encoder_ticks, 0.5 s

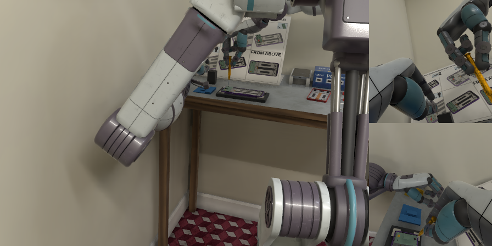R joints 119 15 -109 101 -112 33 -142, 637 250 941, -1 11 -99, 44 89 9, 0, tips 22 46 153, 25 67 155, 9 56 78. L joints 15 34 1 108 23 10 24, 706 349 906, 88 -31 -36, -41 -10 -91, 0, tips 22 -45 154, 25 -71 155, 9 -55 93. Torso joints 462. Base. Camera -817 214 1254, 92 13 -37, 15 -99 3
3407,2216,806,3197,774,2420,430,0,22,46,153,25,67,155,9,56,78,2214,2432,2057,3276,2308,2164,2321,0,22,-45,154,25,-71,155,9,-55,93,462,0,0,2048

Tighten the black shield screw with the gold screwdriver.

3397,2218,814,3204,728,2441,490,0,26,64,146,28,49,148,9,56,79,2214,2432,2057,3276,2308,2163,2321,1,22,-45,154,24,-71,156,9,-55,93,462,0,0,2048
